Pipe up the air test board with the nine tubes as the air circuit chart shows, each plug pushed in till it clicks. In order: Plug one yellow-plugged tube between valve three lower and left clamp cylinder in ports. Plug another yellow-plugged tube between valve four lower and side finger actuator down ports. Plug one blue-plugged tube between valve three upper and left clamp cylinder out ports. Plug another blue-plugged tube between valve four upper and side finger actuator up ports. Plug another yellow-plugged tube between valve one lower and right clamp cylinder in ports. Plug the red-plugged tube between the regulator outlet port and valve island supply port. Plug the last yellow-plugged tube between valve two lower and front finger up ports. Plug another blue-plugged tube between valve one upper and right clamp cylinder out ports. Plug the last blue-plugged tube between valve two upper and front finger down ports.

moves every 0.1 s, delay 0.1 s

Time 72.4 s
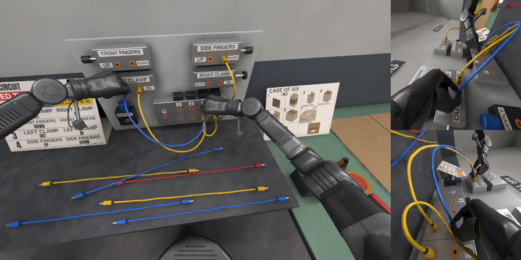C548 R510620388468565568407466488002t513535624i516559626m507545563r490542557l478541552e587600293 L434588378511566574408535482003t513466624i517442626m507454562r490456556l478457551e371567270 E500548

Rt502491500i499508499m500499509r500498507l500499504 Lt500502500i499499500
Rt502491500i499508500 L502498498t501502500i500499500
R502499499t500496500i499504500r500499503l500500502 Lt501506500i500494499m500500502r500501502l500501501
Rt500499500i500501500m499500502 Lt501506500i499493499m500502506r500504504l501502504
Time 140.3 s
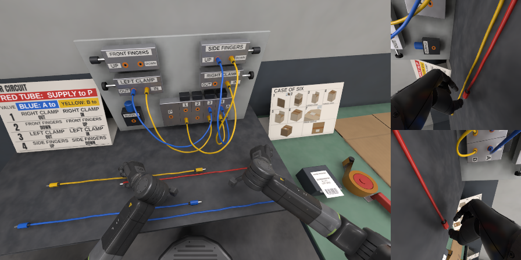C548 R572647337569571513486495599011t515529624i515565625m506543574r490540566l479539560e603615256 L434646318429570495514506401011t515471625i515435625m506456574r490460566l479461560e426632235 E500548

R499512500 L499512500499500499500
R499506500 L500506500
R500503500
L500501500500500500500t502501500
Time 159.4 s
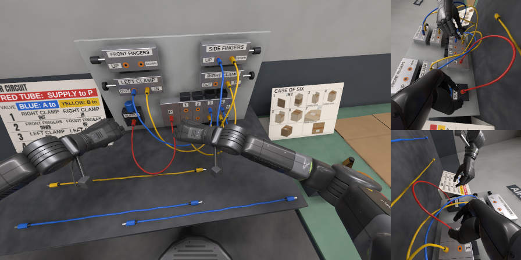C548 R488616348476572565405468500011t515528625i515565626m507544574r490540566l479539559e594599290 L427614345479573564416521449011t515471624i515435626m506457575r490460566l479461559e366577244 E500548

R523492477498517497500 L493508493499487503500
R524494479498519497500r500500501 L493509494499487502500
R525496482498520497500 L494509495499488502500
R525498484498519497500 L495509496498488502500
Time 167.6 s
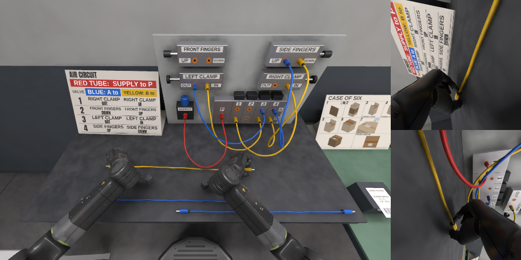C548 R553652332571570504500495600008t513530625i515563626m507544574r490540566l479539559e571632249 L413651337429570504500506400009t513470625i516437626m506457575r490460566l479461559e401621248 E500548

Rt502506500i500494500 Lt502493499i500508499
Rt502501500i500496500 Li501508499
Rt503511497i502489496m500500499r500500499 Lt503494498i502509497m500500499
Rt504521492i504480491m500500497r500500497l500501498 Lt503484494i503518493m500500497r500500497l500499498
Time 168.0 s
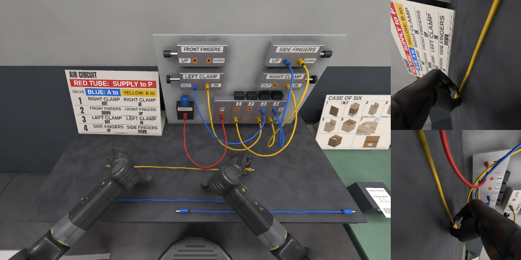C548 R553652332571570504499494600004t513533625i515559627m507544574r490540566l479539559e571632249 L413651337429570504500506400003t513467625i515441627m506456575r490460566l479461559e401621247 E500548

Rt505528488i505474487l501500497 Lt504474489i505526487l500500497
R500495498m500500497r500500497l501501497 L501495496t504472489i505527487m500500497r500500497l501500497
R499485494t504526489i504473487m500500497r500500497l501501498 L502485490m500500497r500500497l501500498
R499476491500499500500t504523491i503476489m500500497l500500498 L502476485500501500500t505476491i504523490m500500497r500500497l501499498
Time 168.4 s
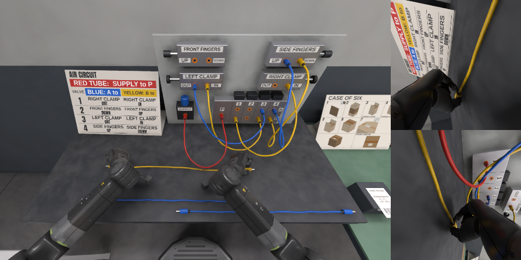C548 R553650331571570504499494600001t513535624i517558626m507544570r491540563l479539556e571632248 L413650335429570504500506400001t513466624i516443626m506456571r490460563l479461557e400621247 E500548

R501474489500497500500t504515495i502484494m500500497r500500497l500500498e507498500 L504473482500504500500t504484495i502516494m500500497l500500498e486491491
R503474491500494500500t504512496i501487495m500500497r500500497l500500498 L506474482500507500500t504488496i501513495m500500497r500500497l500500498e483489491
R505475494500491500500i499487495m500500497l500501498 L507474485500509500500t504486496i502514495m500500497l500500498e483488492
R506475499500488500500m500500497r499501497l500501498 L509474493500512500500t504483494i503517493m500500497r500499497l500499498e484488496
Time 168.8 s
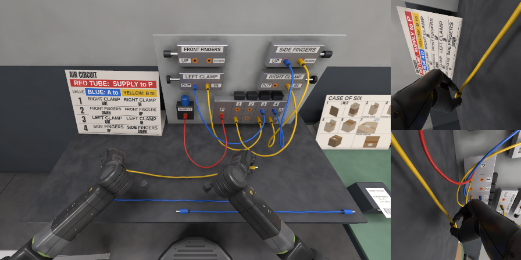C548 R553640327570571509493494600002t513534624i517558626m507544567r491540560l479540554e574631248 L415640329430571509493506400002t513466624i516442626m506456568r490460560l479461554e395618244 E500548

R508474504500485500500m500500497l500501498 L511473501500515500500t503484495i502515495m500500497l500499498e484486502
R508473509500483500500 L513473508500517500500t502486496i502513496m500500497r500499498l500499498e484485507
R508474512500482500500 L514473511500518500500r500499498
R507475513500481500500t503516495i503485494m500501499r500501499l500501499 L516475512500519500500m500499498l500499499
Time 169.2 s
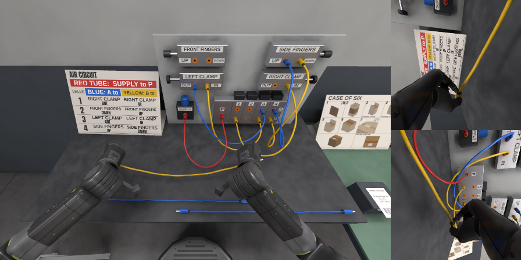C548 R555629330567570524472494596002t514534624i516558625m507544563r490541557l479541552e583628249 L419629330433570524472506404003t514466624i516442626m506456564r490459557l478459552e389613244 E500548

R506476513500480500500t503519494i503482493 L517476513500520500500t503485495i503515494r499499499
R504478512500480500500t503521493i504480492 L518478513500519500500t502487496i502513495r499498499
R503481511500481500500t503524491i504477490r500502499 L519479513500519500500t503484495i503516494
R500485509500483500500t504526489i504475488 L523479513500519499500t502486495i502514495
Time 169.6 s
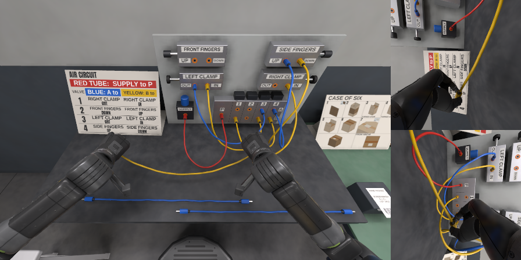C548 R557620335558570541447494584002t514535624i519558626m507545563r490542556l478542551e594622252 L427620335442570541447506415003t514466624i516442626m506455563r490457556l478458551e383606248 E500548

R496488507500484500500t505526489i501473487 L525477513500518498500t502484495i502516494
R492492504499486500500t506523491i503476489 L528475514500517497500t502486496i502514495
R490496502499488499500t506515495i503484494 L531473515501517496500t503484495i503516494
R487501500499489499500t505512497i501487496 L535471516501516496500t503481494i503518493
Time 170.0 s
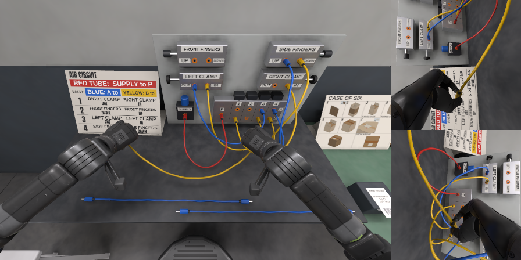C548 R554616338548570552430495571001t513535624i517558626m507545563r490543556l478542551e603616254 L438611341456571554428507431003t514466624i516442626m506455563r490457556l478458551e381602255 E500548

R486505499499490499500 L538469517501516495500t503479492i503521491
R488506501498490498500 L540468517501515494500t503481493i503519492
R491507504498489498500 L540467517501515494500t503479492i504521491
R494507509498487497500 L540467517501515494500t504477491i505523490
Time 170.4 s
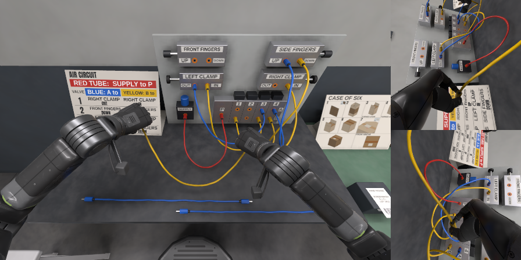C548 R549618338542570558420499560003t515534625i516558626m507545563r490543556l478542551e604615255 L454598348474573563415514449003t514466624i516442626m506455563r490457556l478458551e386601269 E500548

R499507512497486497500t502515495i503486495 L540466518501515494500t504474489i505525488
R503507516497485497500 L540467517501514494500t504473489i505527488
R507507520497484497500t502518493i503483493 L540467517502514494500
R510507523497483496500t502520493i503480492 L538468516502514494500
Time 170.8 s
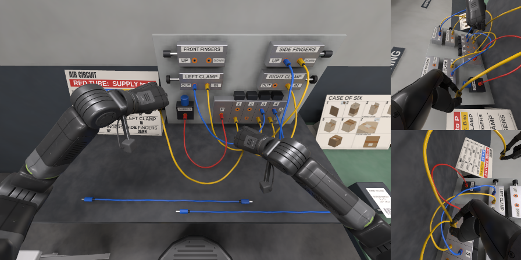C548 R548621344533571562410505543003t515534625i517558626m507545563r490543556l478542551e609609258 L471585355493573568408521467002t513466624i516442626m506455563r490457556l478458551e395597284 E500548

R514506526497482496500t502523491i503478490 L537469516501514494500
R517505528497482496500t503525490i503476489 L535470516501513495500
R520505530497482496500t505527489i502473487 L534471515501512495500
R519505530497484497500i504474487 L529475515501511495500
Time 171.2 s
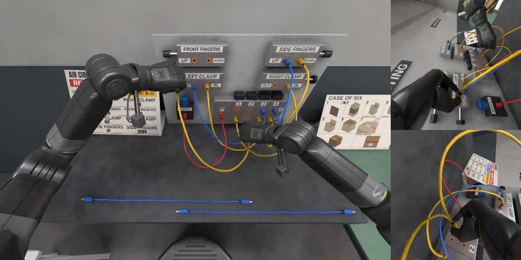C548 R553624355522572566403512519002t512535624i517558626m507545563r490543556l478542551e616599263 L487572362511572568405528485002t512465624i517443626m506455563r490457556l478458551e405592296 E500548

R517505529498486497500 L524479515501510496500t507473489i504526487
R513506527498488497500t505524491i504477490 L518483515501507497500
R509507525499491498500t504516494i502485494 L513487515501505498500
R505508523499494499500t504513496i501488496 L508491517501503498500t506476491i503523490
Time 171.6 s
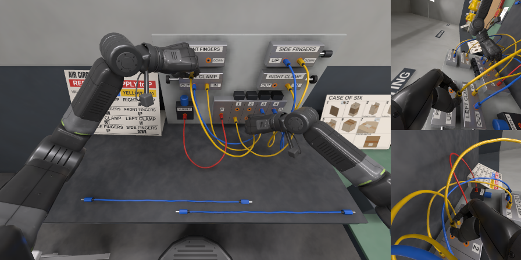C548 R560627367512574567401516500002t513534624i517557626m507545563r490543556l478542551e616594270 L497565369522571567405533497002t512466624i517443626m506455563r490457556l478458551e413586304 E500548

R502510520 L503495518t505484495i501515494
R500511519i502488496 L500498518501501499500t506487496i501512496
R500511519 L499498518
R499508515 L498499515t504487496
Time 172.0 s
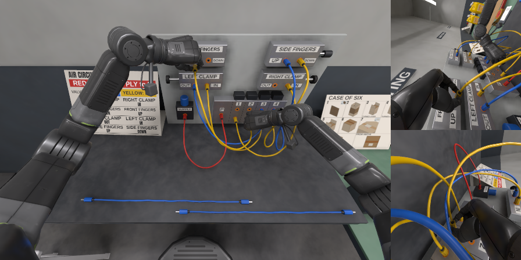C548 R561632376510574566401517496003t515534624i516558626m507545563r490543556l478542551e611595276 L499563376525570567406534500003t514466624i516442626m506455563r490457556l478458551e417584306 E500548

R499503507 L499499507
Rt500513496i502487495
hold
hold
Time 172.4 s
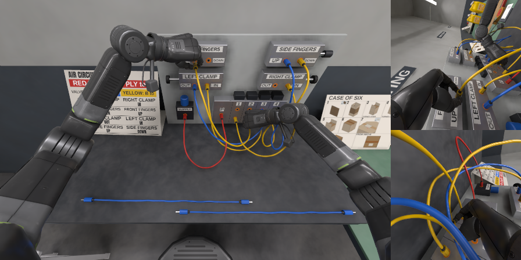C548 R561634379510574567401517496003t515534624i516558626m507545563r490543556l478542551e608596279 L499563379525570567406534500003t515466624i516441626m506455563r490457556l478458551e419583307 E500548

hold
hold
R498499499 L498499499t501487496i502514495
L498499498
hold
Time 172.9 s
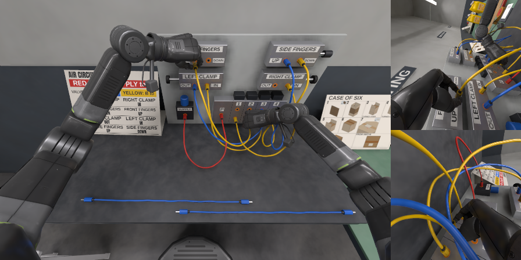C548 R561634379510574567401517496003t514534624i516558626m507545563r490543556l478542551e608596279 L499563379525570567406534500003t515466624i516441626m506455563r490457556l478458551e419583307 E500548

hold
hold
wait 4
Rt499513496
hold
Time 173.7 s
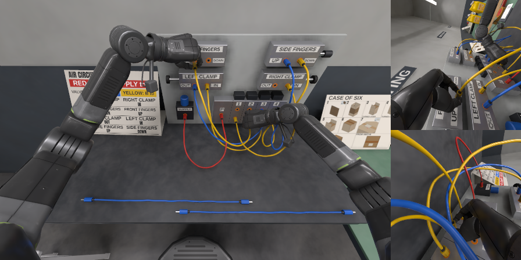C548 R561634379510574567401517496003t514534624i516558626m507545563r490543556l478542551e608596279 L499563379525570567406534500003t515466624i516442626m506455563r490457556l478458551e419583307 E500548

L499498499
R499498501503499500500 L498497503498501500500
R498499503505499500500 L497496506496502500500
R498499504 L498496507497502500500
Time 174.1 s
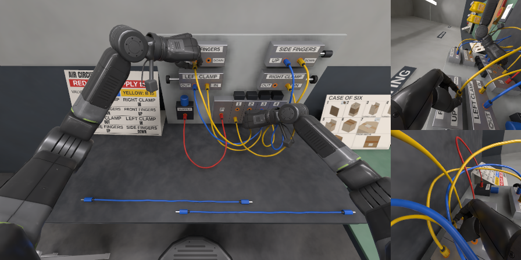C548 R561633379510573568402517496003t512534624i516558625m507545563r490543556l478542551e608596279 L499563380526571566406534500003t515466624i516442626m506455563r490457556l478458551e419582308 E500548

R499499505 L499498506
R500498506502500499500 L499499505503499500500
R500499505 L498500504506498500500t501487496
R500498506503500500500t502515495i503486495 L498500503507498500500
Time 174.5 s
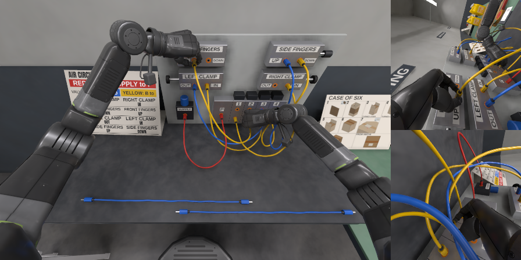C548 R561634381510571570402517496003t513534624i516558625m507545563r490543556l478542551e607597280 L498562383526572565406534501003t515466624i516442626m506455563r490457556l478458551e420580309 E500548

R500498507t502518494i503483494 L498500505507498500500
R500499507502500500500t502520493i503481493 Lt500485495i502517494
Rt502523492i503479491 L498500504502499500500t500482493i502519492
Rt502525490i504476489 Lt500479493i503522491
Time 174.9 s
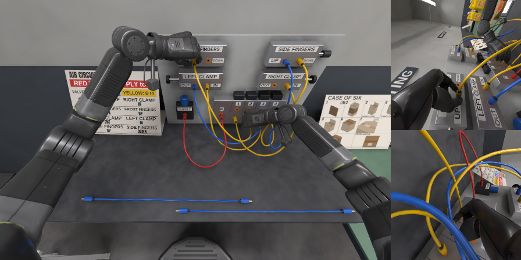C548 R561634383510569571402518496002t514534624i517558625m507545563r490543556l478542551e606597281 L498562385525566571406534502003t515466624i517442626m506455563r490457556l478458551e420582309 E500548

Rt503528489i505474488 Lt501477491i505524489
Lt501474490i505526488
Lt501473489i503527487
Lt502473489
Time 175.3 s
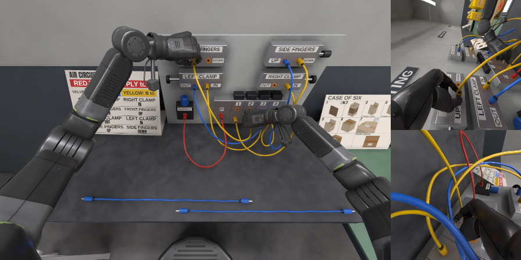C548 R561634383510569572402518496002t514534624i516557625m507545563r490543556l478542551e606597281 L498562385524566571406534501002t515466624i516442626m506455563r490457556l478458551e420582309 E500548

R499498502
R499498498
R499499494
R499499491
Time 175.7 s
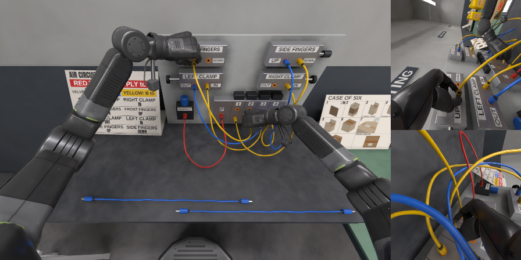C548 R561633382510569572402518497002t513534624i517557625m507545563r490543556l478542551e607597280 L498563385524566571406534501002t514466624i516442626m506455563r490457556l478458551e420582309 E500548

R500499492t503522492i503479491
Rt503514496i502486495
R499499498t503512496i500487495
Rt505511497
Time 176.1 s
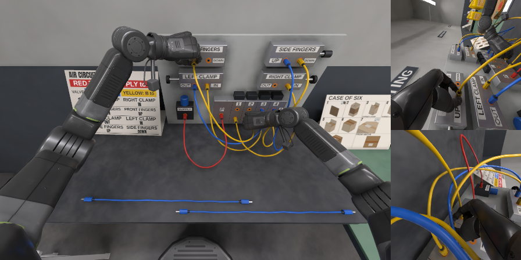C548 R561633380510569572402518497000t511536624i523557626m507545563r490543556l478542551e609597277 L498563385524566571406534501002t514466624i516443626m506455563r490457556l478458551e420582308 E500548

Rt506512496
hold
hold
hold
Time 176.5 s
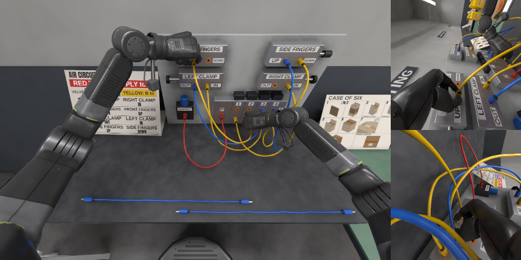C548 R561633379510569572402518497003t514534624i517558626m507545563r490543556l478542551e609597277 L498563385524566571406534501002t514466624i516443626m506455563r490457556l478458551e420582308 E500548

hold
hold
hold
hold
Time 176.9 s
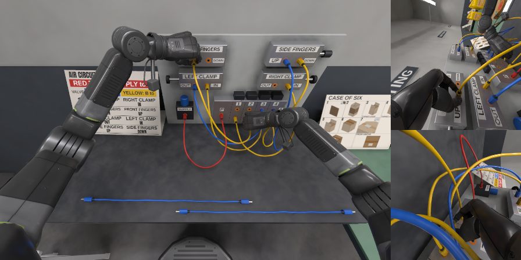C548 R561633379510569572402518497003t514534624i517558626m507545563r490543556l478542551e609597277 L498563385524566571406534501002t514466624i516443626m506455563r490457556l478458551e420582308 E500548

hold
hold
hold
hold
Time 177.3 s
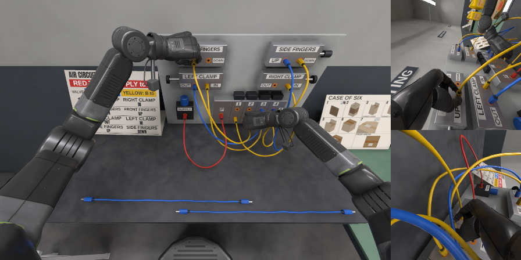C548 R561633379510569572402518497003t514534624i517558626m507545563r490543556l478542551e609597277 L498563385524566571406534501002t514466624i516443626m506455563r490457556l478458551e420582308 E500548

hold
hold
hold
hold
hold
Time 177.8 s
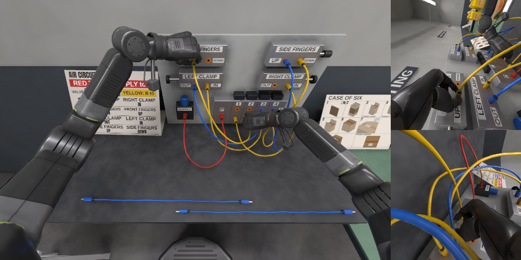C548 R561633379510569572402518497003t515534624i517558626m507545563r490543556l478542551e609597277 L498563385524566571406534501002t514466624i516443626m506455563r490457556l478458551e420582308 E500548

hold
hold
hold
hold
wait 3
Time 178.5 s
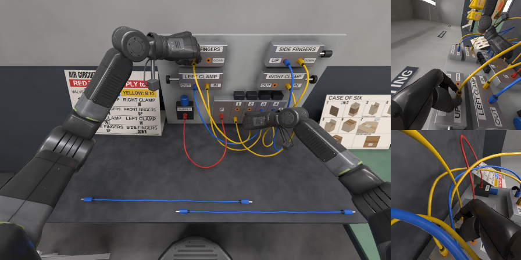C548 R561633379510569572402518497003t515534624i517558626m507545563r490543556l478542551e609597277 L498563385524566571406534501002t514466624i516443626m506455563r490457556l478458551e420582308 E500548

hold
Rt500514496
hold
hold
hold
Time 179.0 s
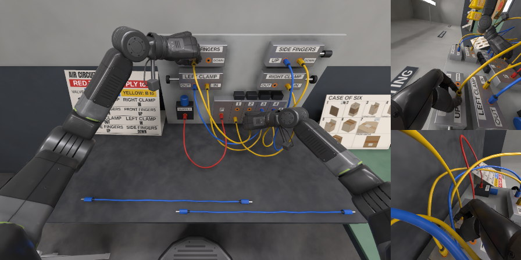C548 R561633379510569572402518497003t514534624i517558626m507545563r490543556l478542551e609597277 L498563385524566571406534501002t514466624i516443626m506455563r490457556l478458551e420582308 E500548

hold
hold
hold
hold
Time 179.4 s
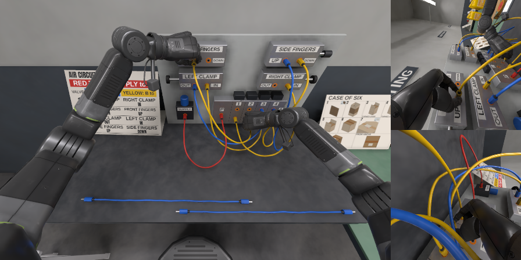C548 R561633379510569572402518497003t513534624i517558626m507545563r490543556l478542551e609597277 L498563385524566571406534501002t514466624i516443626m506455563r490457556l478458551e420582308 E500548

hold
hold
hold
Rt503513496
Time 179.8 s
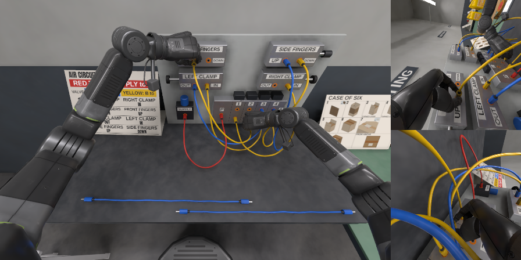C548 R561633379510569572402518497003t513534624i517558626m507545563r490543556l478542551e609597277 L498563385524566571406534501002t514466624i516443626m506455563r490457556l478458551e420582308 E500548

hold
hold
hold
hold
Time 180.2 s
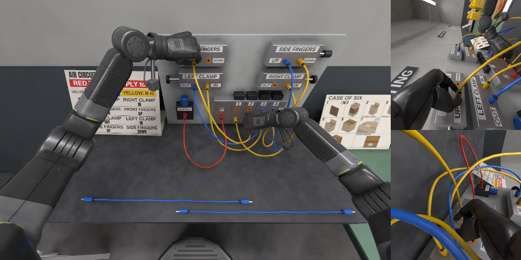C548 R561633379510569572402518497003t514534625i517558626m507545563r490543556l478542551e609597277 L498563385524566571406534501002t514466624i516443626m506455563r490457556l478458551e420582308 E500548

hold
hold
hold
hold
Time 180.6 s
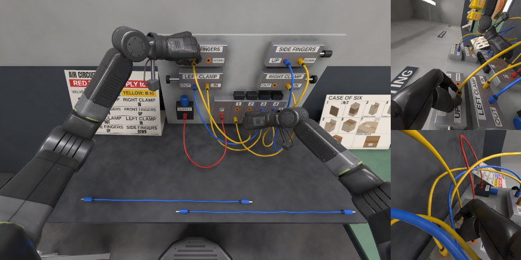C548 R561633379510569572402518497003t514534625i517558626m507545563r490543556l478542551e609597277 L498563385524566571406534501002t514466624i516443626m506455563r490457556l478458551e420582308 E500548

hold
hold
hold
hold
hold
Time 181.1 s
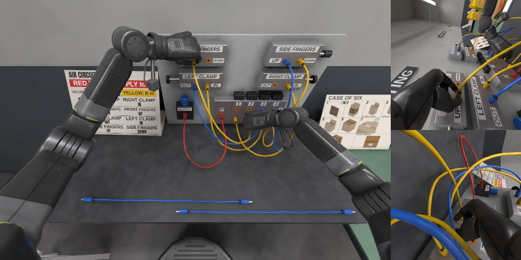C548 R561633379510569572402518497003t514534625i517558626m507545563r490543556l478542551e609597277 L498563385524566571406534501002t514466624i516443626m506455563r490457556l478458551e420582308 E500548

hold
R499499500500501500500
R498500503501506500500
R497500506502511501500
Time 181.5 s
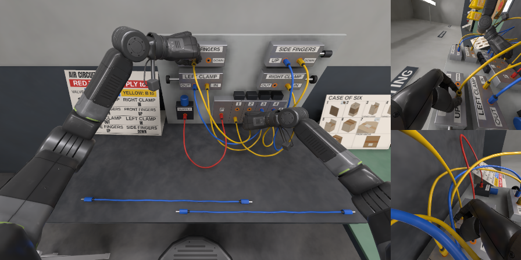C548 R561634380511569572402518498003t514534625i517558626m507545563r490543556l478542551e609597277 L498563385524566571406534501002t514466624i516443626m506455563r490457556l478458551e420582308 E500548

R496500507502513501500
R496500507502513500500
R497499506502509500500
R499499507t501515495
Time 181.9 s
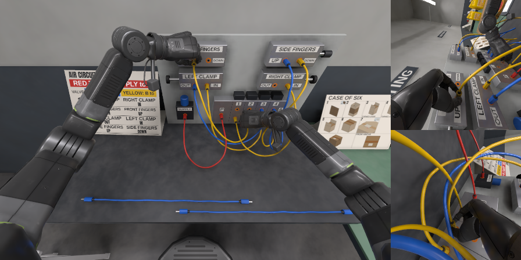C548 R560634382523567570403517516003t515533625i517558626m507545563r490543556l478542551e606599278 L498563385524566571406534501002t514466624i516442626m506455563r490457556l478458551e420582308 E500548

R501499508t500518494i502484494
R502499508501499499500t499521492i502481492
R503498509502499499500t499523491i503479491
R503498509t498525490i504476489
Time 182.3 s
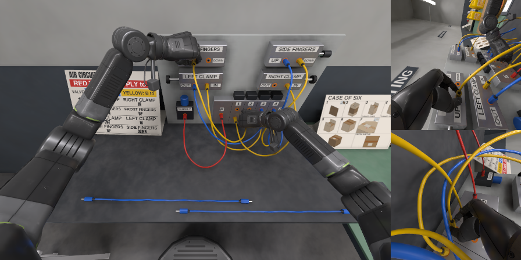C548 R560634384524567571403517517002t517534624i516558625m507545563r490543556l478542551e605600279 L498563385524566571406534501002t514466624i516443626m506455563r490457556l478458551e420582309 E500548

R502498507502500500500t499527489i505474488
R502498506t498527489
Rt497527489
L499499501
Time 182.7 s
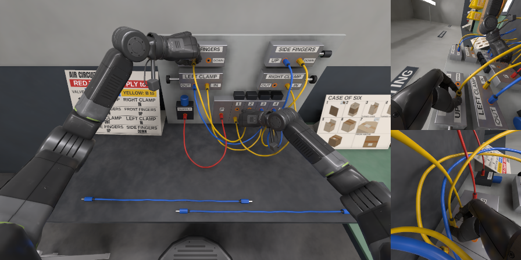C548 R560634385524566571403517517001t518535624i516558625m507545563r490543556l478542551e605600280 L498563385524566571406534501002t514466624i516442626m506455563r490457556l478458551e420582309 E500548

hold
hold
R501498500t500522490i505474487
R501498496
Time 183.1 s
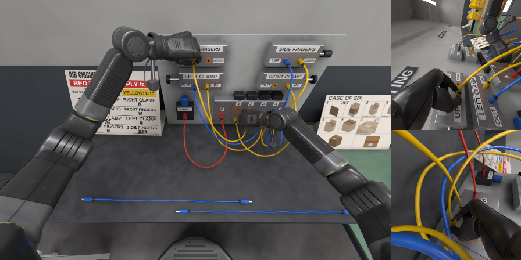C548 R560634385524566571403517517000t515538624i516557625m507545563r490543556l478542551e604600279 L498563385524566571406534501002t514466624i516442626m506455563r490457556l478458551e420582308 E500548

R501498493
R500498490i505475488
R500498491t503516494i503483493
Rt505511497i502488496
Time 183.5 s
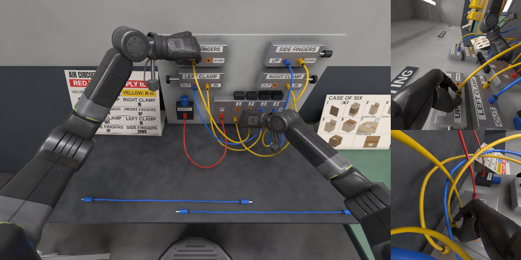C548 R560634382524565572403517517000t509536623i516556625m507545563r490543556l478542551e606600277 L498563385524566571406534501002t514466624i516443626m506455563r490457556l478458551e420582308 E500548

hold
Ri502488496
hold
hold
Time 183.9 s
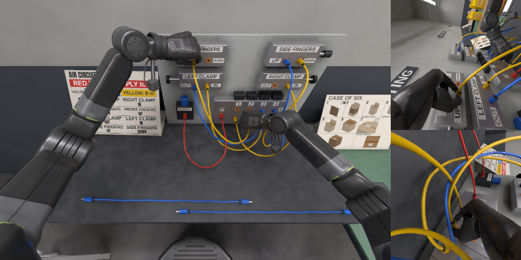C548 R561634382524565572403517517003t512534624i516558626m507545563r490543556l478542551e607600276 L498563385524566571406534501002t514466624i516443626m506455563r490457556l478458551e420582308 E500548

hold
hold
hold
hold
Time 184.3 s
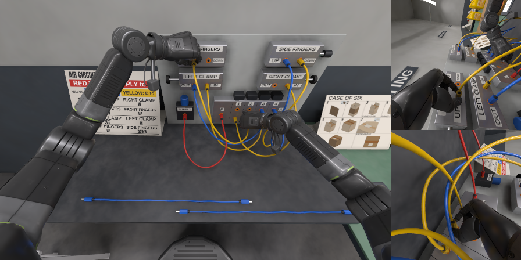C548 R561634382524565572403517517003t512534624i516558626m507545563r490543556l478542551e607600276 L498563385524566571406534501002t514466624i516443626m506455563r490457556l478458551e420582308 E500548

hold
hold
hold
hold
hold
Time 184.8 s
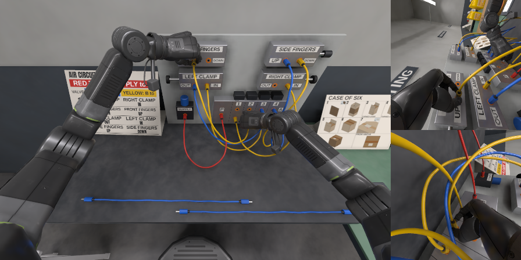C548 R561634382524565572403517517003t512534624i516558626m507545563r490543556l478542551e607600276 L498563385524566571406534501002t514466624i516443626m506455563r490457556l478458551e420582308 E500548

hold
hold
R499499500498496500500
R499500501495493500500
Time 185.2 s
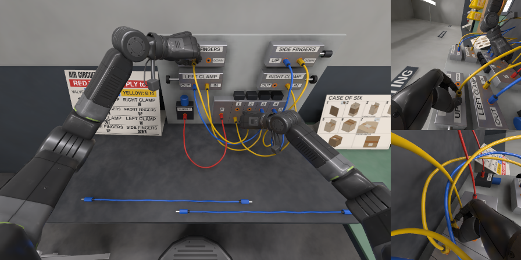C548 R560634382524566572403517517003t512534624i516558626m507545563r490543556l478542551e607600276 L498563385524566571406534501002t514466624i516443626m506455563r490457556l478458551e420582308 E500548

R500499502494491500500
R499500502494492500500
R499499503496495500500
R499499505499498500500
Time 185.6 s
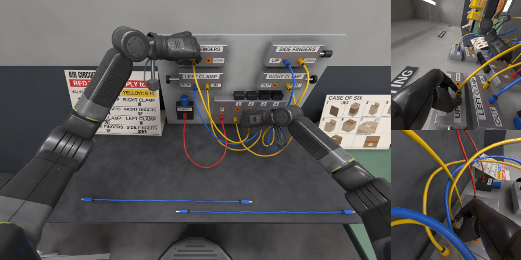C548 R560635382516571569402518504003t512534624i516558626m507545563r490543556l478542551e606597280 L498563385524566571406534501002t514466624i516443626m506455563r490457556l478458551e420582308 E500548

R500499505501499500500
R500499504503499500500
R501498505504500500500t502515495i502486495
R501498506504500500500t502518494i503483493
